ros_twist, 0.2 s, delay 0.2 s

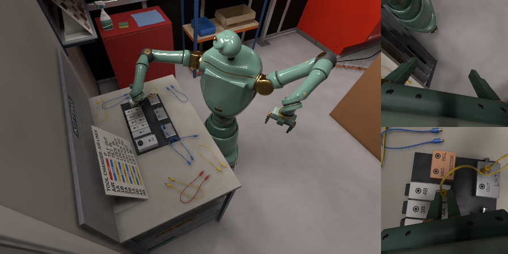R 443 -492 966, -27 -43 -86, -94 31 14, 12. L 284 392 1118, -14 -3 -99, 1 100 -3, 110. Base. Camera 1112 326 2020, -52 -30 -80, -51 86 0

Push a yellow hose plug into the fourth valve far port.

right_twist: {linear: {x: 0.079, y: -0.062, z: -0.044}, angular: {x: -0.41, y: -0.09, z: -0.08}}
right_gripper: {position: 0.000}
left_twist: {linear: {x: 0.000, y: 0.000, z: 0.000}, angular: {x: 0.00, y: 0.00, z: 0.00}}
left_gripper: {position: 0.110}
cmd_vel: {linear: {x: 0.000, y: 0.000}, angular: {z: 0.00}}
